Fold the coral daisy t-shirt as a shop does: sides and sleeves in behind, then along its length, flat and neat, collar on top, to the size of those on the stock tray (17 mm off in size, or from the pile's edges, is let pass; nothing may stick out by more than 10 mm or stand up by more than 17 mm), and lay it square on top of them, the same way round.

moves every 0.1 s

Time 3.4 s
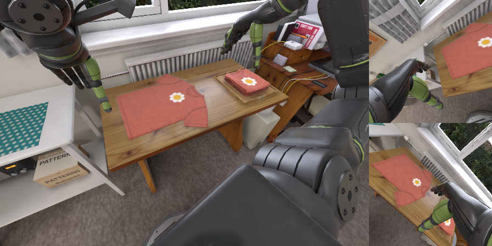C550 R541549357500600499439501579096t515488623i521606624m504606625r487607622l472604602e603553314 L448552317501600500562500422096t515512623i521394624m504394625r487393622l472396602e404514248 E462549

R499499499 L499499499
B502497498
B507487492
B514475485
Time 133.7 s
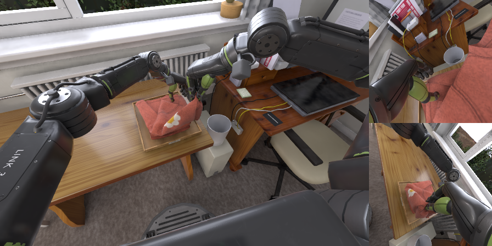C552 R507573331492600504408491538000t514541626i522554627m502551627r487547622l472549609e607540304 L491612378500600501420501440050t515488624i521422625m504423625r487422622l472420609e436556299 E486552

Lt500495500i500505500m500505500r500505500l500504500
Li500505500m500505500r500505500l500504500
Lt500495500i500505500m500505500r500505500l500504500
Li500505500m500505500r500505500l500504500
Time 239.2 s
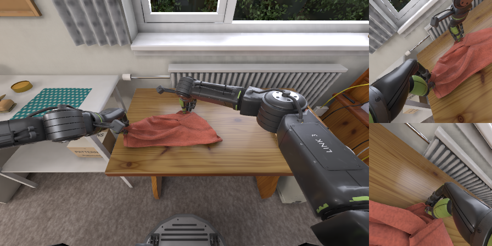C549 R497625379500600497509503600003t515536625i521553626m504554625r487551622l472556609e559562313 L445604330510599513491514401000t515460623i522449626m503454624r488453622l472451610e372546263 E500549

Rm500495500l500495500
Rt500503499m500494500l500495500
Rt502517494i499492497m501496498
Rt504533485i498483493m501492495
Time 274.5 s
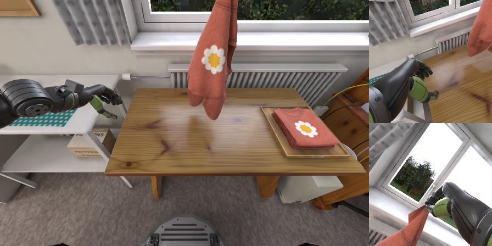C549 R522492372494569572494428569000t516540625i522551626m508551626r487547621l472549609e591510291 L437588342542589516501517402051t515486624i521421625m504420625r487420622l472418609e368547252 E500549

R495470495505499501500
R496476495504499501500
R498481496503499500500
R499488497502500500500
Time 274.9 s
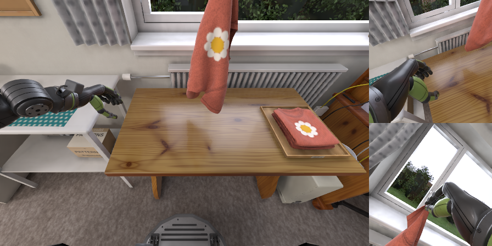C549 R520482371492565575494424565000t516540625i522551626m508551626r487547621l472549609e588507291 L437588343542589516501517402051t515486624i521421625m504420625r487420622l472418609e368547252 E500549

hold
R501499499501500500500
hold
hold
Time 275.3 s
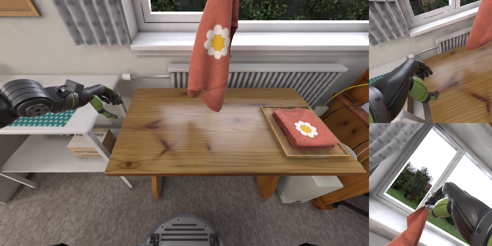C549 R520480371493564576493423564000t516540625i522551626m508551626r487547621l472549609e587507291 L437588343542589516501517402051t515486624i521421625m504420625r487420622l472418609e368547252 E500549

R502499498
E500499
E500485
E500460
E500439
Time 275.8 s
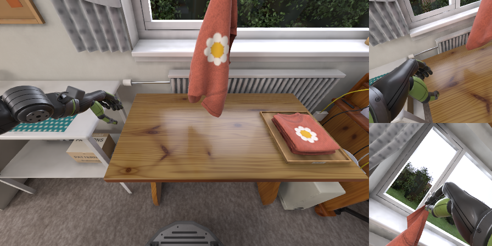C546 R520481370492564576493423564000t516540625i522551626m508551626r487547621l472549609e588508290 L437589342542589516501517402051t515486624i521421625m504420625r487420622l472418609e368548251 E500545

E500435
E500453
hold
hold
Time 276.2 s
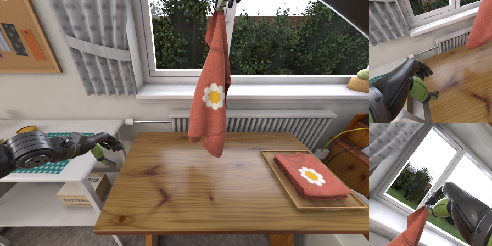C533 R520486368493564576493423564000t516540625i522551626m508551626r487547621l472549609e588513288 L437594340542589516501517402051t515486624i521421625m504420625r487420622l472418609e368553249 E500532

hold
hold
hold
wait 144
R499499505499497500500e499499500
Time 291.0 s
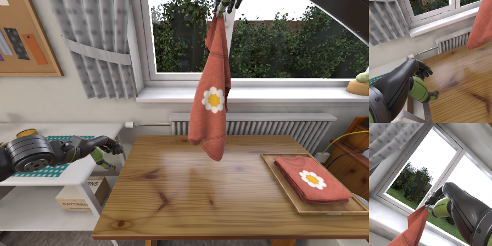C532 R520487368492564576493423564000t515540625i522551626m508551626r487547621l472549609e588513288 L437594340542589516501517402051t515486624i521421625m504420625r487420622l472418609e368553249 E500532

R496499511499494500500
R494500513499492500500
R494501513499492500500
R494500513499492500500
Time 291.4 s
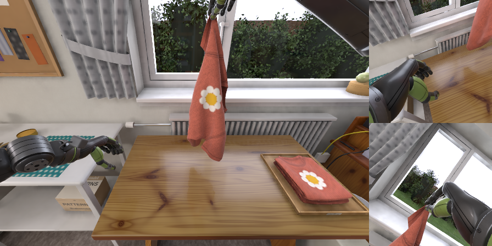C532 R516487374484566573485425565000t515540625i522551626m508551626r487547621l472549609e586515290 L437594340542589516501517402051t515486624i521421625m504420625r487420622l472418609e368553249 E500532

R494501513499491499500
R495502512498490499500
R495503511498490500500
R494504510499490500500
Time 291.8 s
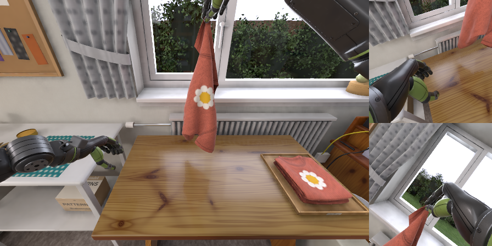C532 R513489380474569568475427564000t515540625i522551626m508551626r487547621l472549609e583517293 L437594340542589516501517402051t515486624i521421625m504420625r487420622l472418609e368553249 E500532

R495505509499490500500
R496506507498490499500
R495507505498490499500
R495511503498490499500
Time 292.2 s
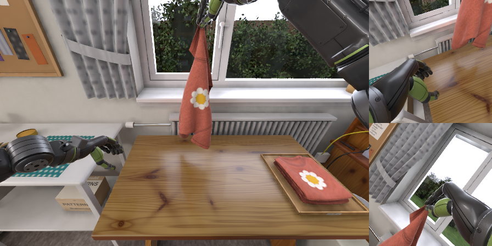C532 R509493383465571561464430562000t515540625i522551626m508551626r487547621l472549609e580521296 L437594340542589516501517402051t515486624i521421625m504420625r487420622l472418609e368553249 E500532

R496516502497491499500
R497520502497491498500
R496523502497491498500
R497525501497492498500e502512505
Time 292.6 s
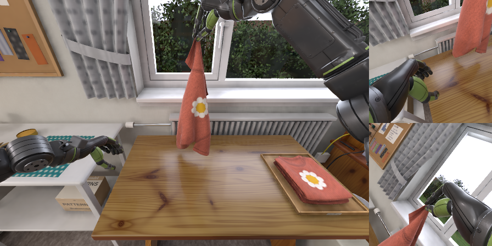C532 R507503384460575552454434559000t515540625i522551626m508551626r487547621l472549609e580527299 L437594340542589516501517402051t515486624i521421625m504420625r487420622l472418609e368553249 E500532

R497524499497493498500e504511503
R498523493497495498500
R497523487498497498500
R498524481498499498500
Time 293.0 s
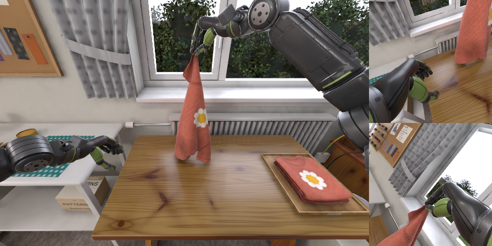C532 R505514380459578547448438559000t515540625i522551626m508552626r487547621l472549609e584532300 L437594340542589516501517402051t515486624i521421625m504420625r487420622l472418609e368553249 E500532

R498523476497499498500
R498523471497499498500 L501499499
R498524468498499498500
R499525468498499498500e521507490
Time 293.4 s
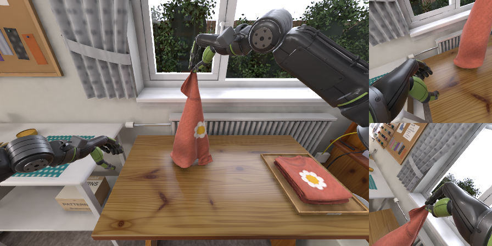C532 R504525368461581544446441560000t515540625i522551626m508552626r487547621l472549609e593536297 L437594340542589516501517402051t515486624i521421625m504420625r487420622l472418609e368553249 E500532

R499526469497499498500e518505490
R498525471497499498500
R498527473496499497500
R499527474496499497500
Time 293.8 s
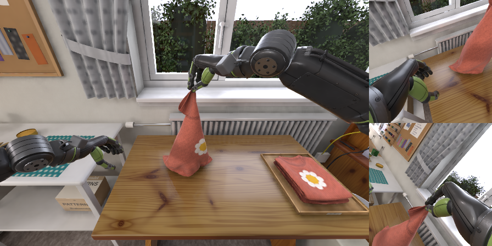C532 R504537355464584540443446562000t515540625i522551626m509552626r487547621l472549609e601539293 L437594340542589516501517402051t515486624i521421625m504420625r487420622l472418609e368553249 E500532

R499528473497499497500
R499528473497500497500
R499528473497500497500
R499529474496500497500e508505495
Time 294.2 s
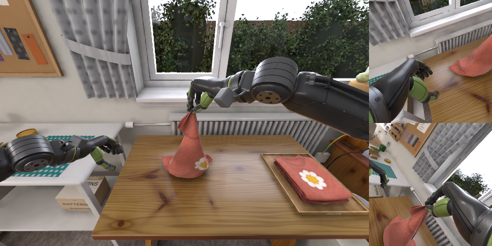C532 R504550344467587536441451564000t515540625i522551626m509552626r487547621l472549609e605542291 L437594340542589516501517402051t515486624i521421625m504420625r487420622l472418609e368553249 E500532

R499529475496500498500e507504495
R499528475497500498500
R499528476497500497500
R499529477497500497500
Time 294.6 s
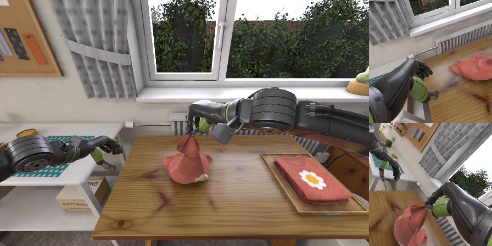C532 R503563333471590532439457566000t515540625i522551626m509552626r487547621l472549609e607545290 L437594340542589516501517402051t515486624i521421625m504420625r487420622l472418609e368553249 E500532

R499528478497499497500
R499527479497499497500
R499527480498500498500
R499528480498500498500
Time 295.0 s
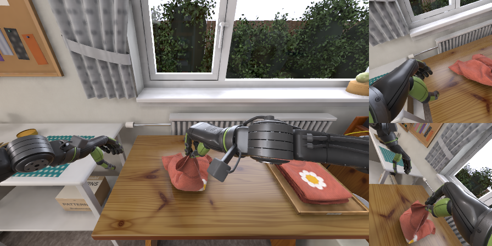C532 R503576324474592529437461568000t515540625i522551626m509552626r487547621l472549609e608550290 L437594340542589516501517402051t515486624i521421625m504420625r487420622l472418609e368553249 E500532

R500526481497500498500
R500526482497500497500
R499525483498500497500e497508504
R499524484498500498500e498507503
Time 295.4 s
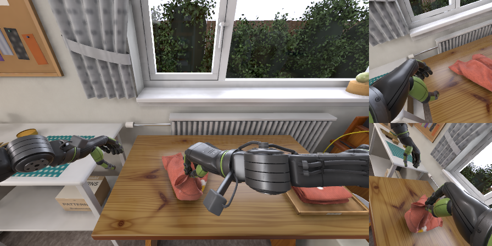C532 R502587316477594525436466569000t515540625i522551626m509552626r487547621l472549609e607554291 L437594340542589516501517402051t515486624i521421625m504420625r487420622l472418609e368553249 E500532

R499523485498500498500e497511503 Le499498499
R499521486498500498500e495512505
R499518488e496510504
R500512493499500499500e497507502
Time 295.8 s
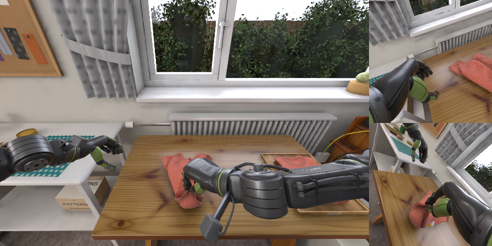C532 R502596311479595523435469570000t515540625i522551626m509552626r487547621l472549609e606559293 L437594340542589516501517402051t515486624i521421625m504420625r487420622l472418609e368553249 E500532

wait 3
R501499499
hold
E500503
E500520
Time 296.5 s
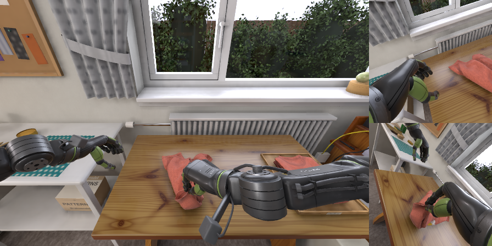C532 R502596311479595523435469570000t515540625i522551626m509552626r487547621l472549609e605560293 L437594340542589516501517402051t515486624i521421625m504420625r487420622l472418609e368553249 E500532

E500545
E500564
E500563
E500543
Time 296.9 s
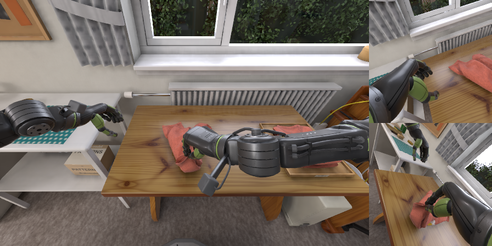C545 R502591313479595523435469570000t515540625i522551626m509552626r487547621l472549609e605554295 L437589342542589516501517402051t515486624i521421625m504420625r487420622l472418609e368548251 E500544

hold
hold
hold
hold
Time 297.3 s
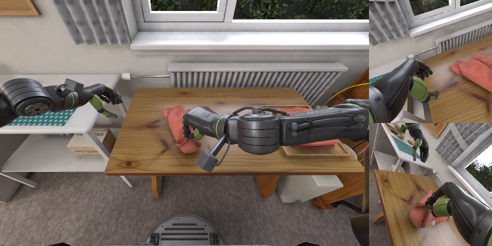C550 R502589314479595523435469570000t515540625i522551626m509552626r487547621l472549609e605553296 L437587343542589516501517402051t515486624i521421625m504420625r487420622l472418609e368546252 E500549

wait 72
Rt505538479i497479490m496488494r500502501l500502500 L503500501500500501500t500495500i500504500m500505500r500505500l500505500
Rt502516492i499499499m496500498r499513502l498511501 L505500504500500502500
Rt500488500i499515500m498514500r499522501l499523501 L507501506499499502500t500499500i500501500m500501500
R502499500t500477501i499520500m501519500r500522500l501523500 L508501507499499503500t500490499i500504500m500501500
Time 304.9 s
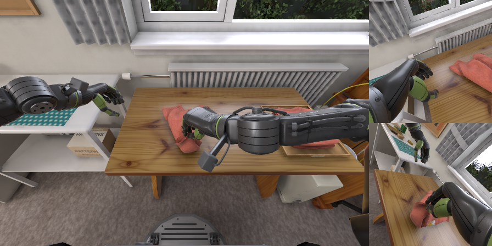C550 R502589314479595523435469570000t515542623i521556626m504556625r486559623l470561611e605553296 L439588344540590516501517401043t515482624i521424625m504424625r487424622l472422609e369545255 E500549

R506496502500501500500t500473501i499520499m500516500r501514499 L509502507500499504500t500499500i500502500m500501500
R512493504499503500500t500486500i500511499m500511500r501508499l502507499 L510502508500500504500t501490499i500505500m500504500
R516491507499504500500t500497500i500503499 L510502509499500504500t500503501i500500501m500501501
R517489510499504499500 L511502509499499504500
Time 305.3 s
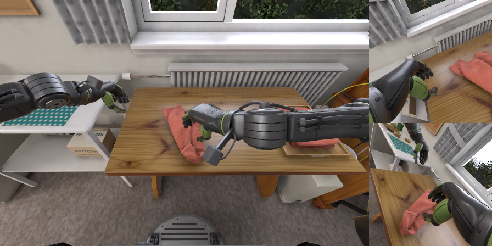C550 R506587316481595523438470572042t515518624i521575625m504574625r487575622l473576610e609551293 L442590348535593515501515401033t516475624i521428625m504426625r487425622l472423609e372543263 E500549

R519489512498504499500 L511503510500499504500m500499500
R521489514498505499500 L511503511500499505500
R522491516499506499500 L512503511499499505500
R522492518499506499500 L513503511499499505500e514491522
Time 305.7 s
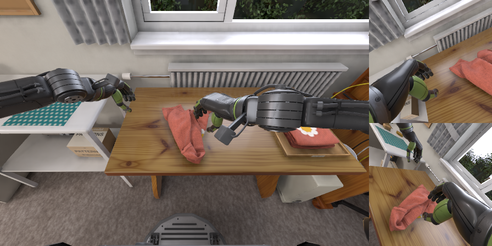C550 R515583323484596522443473578041t515519625i521575625m504575625r487575622l473577610e614548287 L447591353528595514501514401039t515480625i521426626m504426625r487425622l472423609e377541272 E500549

R521494521498507499500 L513504511499500505500e515490521
R521497523497507498500 L513504512499499505500e515494521
R521500525497508498500 L512504511499499505500e517495521
R520501526497509499500 L513503511500499505500e516495519
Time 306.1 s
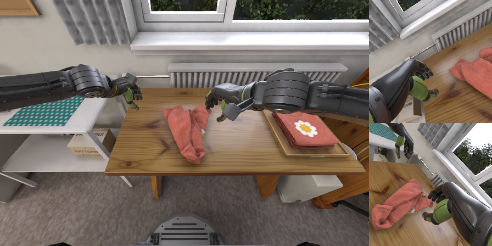C550 R524583333489598519451478584041t515519625i521575625m504575625r487575622l473577610e617548284 L452594359521597512501512401039t515480625i521426626m504426625r487425622l472423609e383538281 E500549

R519503527497509499500 L512504511500499506500
R519504529498509499500 L513503511499500505500
R518507531497509499500e496500505 L512503511499500505500
R517508531497509499500e494500507 L511504511500499505500
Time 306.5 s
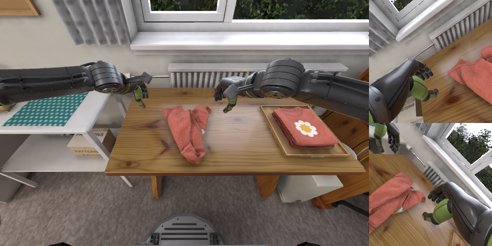C550 R532586346492599515463483591041t515519625i521575625m504575625r487575622l473577610e616548285 L457597364512599511501511401039t515480625i521426626m504426625r487425622l472423609e391536289 E500549

R516509531498509499500e493501508 L511504510500499504500
R514511530498508498500 L511503509499499504500
R512510530498507499500 L510501509499500504500
R511512528498507499500 L509502508499500504500
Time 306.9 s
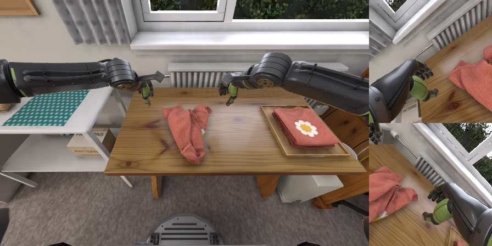C550 R538590360496599512474488596041t515519625i521575625m504575625r487575622l473577610e612549289 L461598369506599510501510400039t515480625i521426626m504425625r487425622l472423609e398535295 E500549

R510512526498507499500 L508503507500499504500
R508511524499506499500 L507503506500499503500
R506510520499505499500 L506502505500500502500
R505509516499504499500 L505500504500500502500
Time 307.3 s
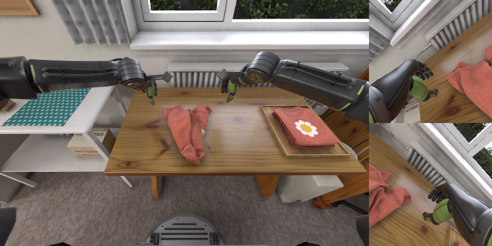C550 R542596371498600509483491598041t515519625i521575625m504575625r487575622l473577610e607551293 L464600372501600509501509400039t515480625i521426626m504425625r487425622l472423609e403535298 E500549

R502504509
hold
hold
R500499499
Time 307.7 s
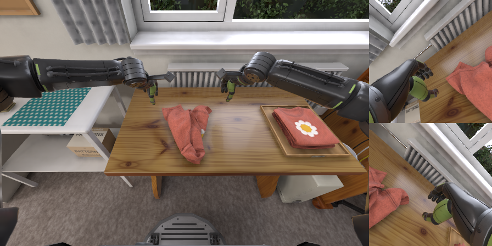C550 R542597374499600509485491598041t515519625i521575625m504575625r487575622l473577610e606551295 L465600372500600509501509400039t515480625i521426626m504425625r487425622l472423609e405535299 E500549

hold
hold
R499499499 L499499500
hold
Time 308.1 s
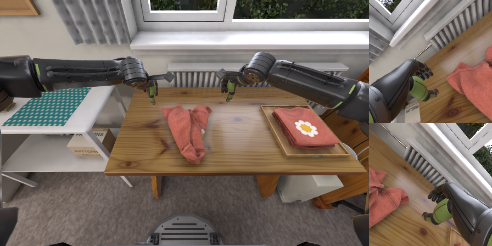C550 R542597374499600509485491598041t515519625i521575625m504575625r487575622l473577610e606551295 L465600373500600509501509400039t515480625i521426626m504425625r487425622l472423609e405535299 E500549

L499500499
hold
hold
hold
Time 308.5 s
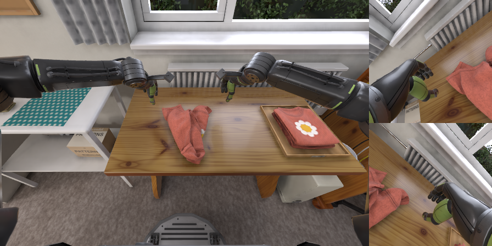C550 R542597374499600509485491598041t515519625i521575625m504575625r487575622l473577610e606551295 L464600373500600509501509400039t515480625i521426626m504425625r487425622l472423609e404535299 E500549

L506500504499502500500t500499500i500502500m500502500r500503499l500502500
L512502508499504500500
R500499500 L517504511499506500500r500502500
L519505513498507500500e520503511
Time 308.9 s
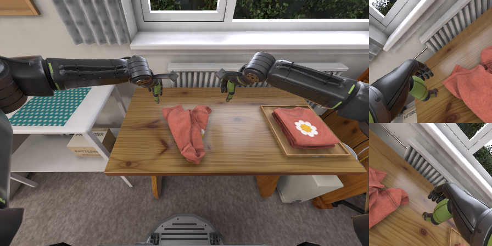C550 R542597374499600509485491598041t515519625i521575625m504575625r487575622l473577610e606551295 L470602377500600507495507400037t515479625i521428626m504427625r487427622l472424609e408537302 E500549

L521506514498507501500
L522507514498508501500
L523509514498509500500
L523510515498509500500
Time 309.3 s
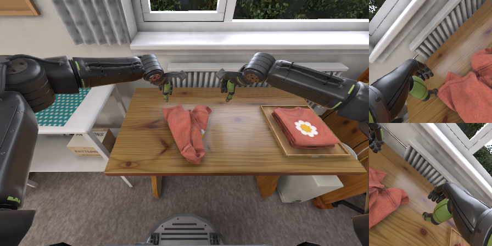C550 R542597374499600509485491598041t515519625i521575625m504575625r487575622l473577610e606552295 L480606384500600503482503402037t515479625i521428626m504427625r487427622l472424609e418540307 E500549

L522511513498510500500
L520512511498510500500
L518513510497510500500
L516514508497511500500
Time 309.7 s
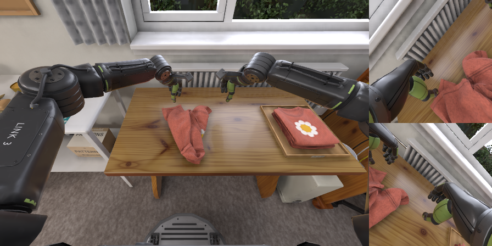C550 R542597374499600509485491598041t515519625i521575625m504575625r487575622l473577610e606551295 L488611389499600498467498406037t515479625i521428626m504427625r487427622l472425609e429547310 E500549

L514516506498509500500
L513518505499507500500
L511518504500506500500
L508517502500505500500
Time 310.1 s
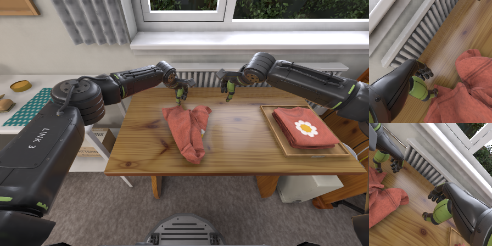C550 R542597374499600509485491598041t515519625i521575625m504575625r487575622l473577610e606551294 L494620392499600497457497410037t515479625i521428626m504427625r487427622l472425609e438555312 E500549

L503513499500504500500
L500508497500503500500
L497504495e498498500
L496503493e494497500
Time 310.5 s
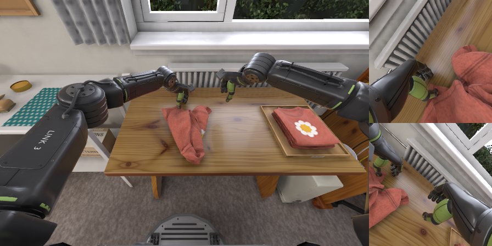C550 R542597374499600509485491598041t515519625i521575625m504575625r487575622l473577610e606552294 L494624391498600497454496411037t515479625i521428626m504427625r487427622l472425609e439558312 E500549

L496502494
L498503496
L498503498
L498504498
hold
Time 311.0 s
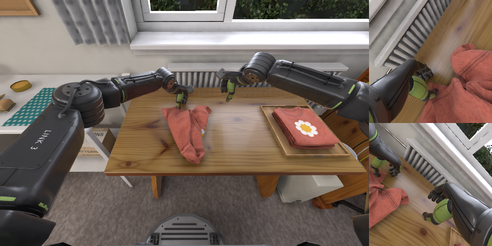C550 R542597374499600509485491598041t515519625i521575625m504575625r487575622l473577610e606551295 L493624390499600497454497411037t515479625i521428626m504427625r488427622l472425609e437557312 E500549

hold
Lt500494500i500506500m500505500r500505500l500505500
hold
Lt500495500i500506500m500505500r500506500l500505500
Lt500495500i500508500m500505500r500506500l501505500
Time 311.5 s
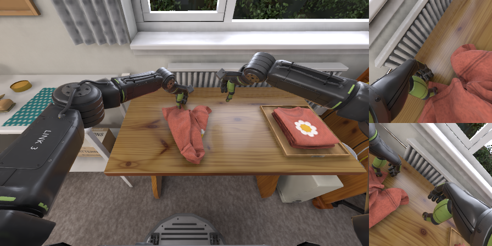C550 R542597374499600509485491598041t515519625i521575625m504575625r487575622l473577610e606552295 L494624390499600498454498411028t515474625i521430626m504432625r488433622l472430609e437557312 E500549

Lt500495500i500508499m500505500r500506500l501505500
Lt500495500i500509499m500505500r500506500l500505500
Lt500495500i500508499m500505500r500506500l500505500
Lt500494500i500506500m500505500r500506500l500505500
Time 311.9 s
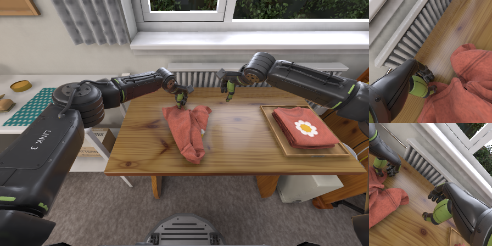C550 R542597374499600509485491598041t515519625i521575625m504575625r487575622l473577610e606552295 L493624390499600497454497411015t515469625i521439626m504439625r487440622l472436609e437557312 E500549

Lt500494500i500506500m500505500r500506500l500505500
Lt500493500i500506500m500505500r500506500l500505500
Lt500493499i500507499m500506499r500506500l500506500
Lt500492499i500507499m500506500r500506500l500506500
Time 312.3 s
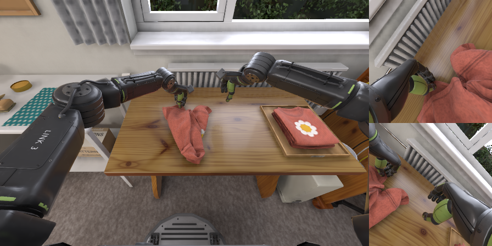C550 R542597374499600509485491598041t515519625i521575625m504575625r487575622l473577610e606552295 L493624390499600497454497411003t515463625i521446626m504445625r487448622l472443609e437557312 E500549

L499503498t500494499i500506499m500505500r500505499l500506500
Lt500498499i500505499m500505500l500506500
Lt501496499i500501500m500501499
Lt502480493i499508497m501505497
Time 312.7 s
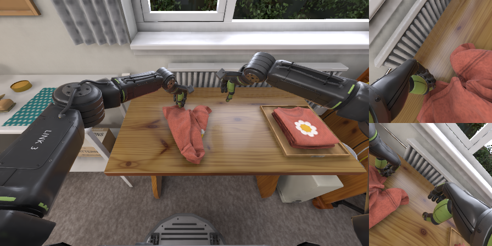C550 R542597374499600509485491598041t515519625i521575625m504575625r487575622l473577610e606552295 L493624390498600497454496411000t514462625i521451625m504450626r487453621l472450610e437557312 E500549

Lt505465483i498515492m501508495
Lt507457474i498521488m501513493
hold
Lt507463477i497520489
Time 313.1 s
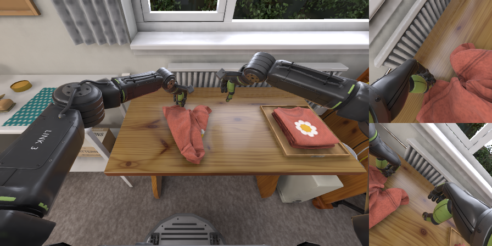C550 R542597374499600509485491598041t515519625i521575625m504575625r487575622l473577610e606552295 L493624390498600497454496411000t514453623i521451625m504449626r487453621l472451609e437557312 E500549

Lt507464477
Li497521489
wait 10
R498500500t500499500i500501500r500501500l500501500 L498499500501499500500
R497502501 L498495500
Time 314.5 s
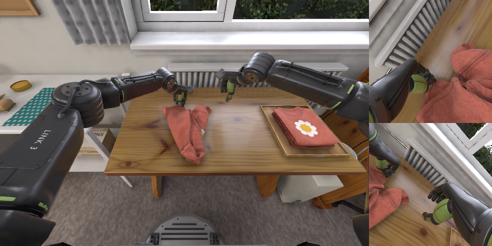C550 R542597374499600509485491598041t515519625i521575625m504575625r487576622l473577610e605552295 L493624390498600498455497411000t513452622i522451625m504449626r487453621l472451610e437557312 E500549

R497503502499500500500 L497491501502498499500
R497503502 L496487502503498498500
R496504501499499500500 L494484502504498498500
R495505502 L493484502504497498500
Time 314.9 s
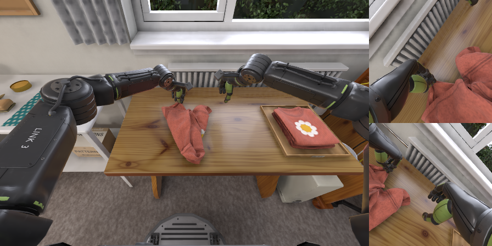C550 R540600375498600507484493598042t515518625i521575625m504575625r487576622l473577610e604552296 L492619391501600502457502410000t513452622i522451625m504449626r487453621l472451609e433554311 E500549

R495505503499499499500e494499505 L492484503504496498500
R495505503 L490485503504495498500
R495505503499500500500 L486483504505494499500
R495507503499500500500 L481483505505493499500i497520489
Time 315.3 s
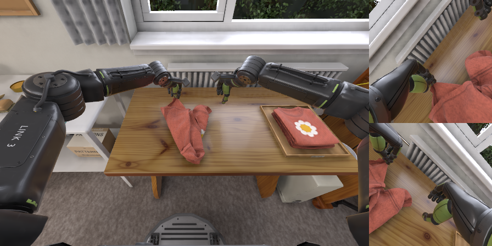C550 R539603377499600505483495598042t515518625i521575625m504575625r487576622l473577610e601553298 L488613393502600508464508407000t513451622i522452624m504449626r487453621l472451609e428550310 E500549

R495506503499499500500 L481485503504492498500
R496506504 L480486503504492499500e488488496
R495505503499499499500 L479488503504493499500
R496505503 L478489503504494499500
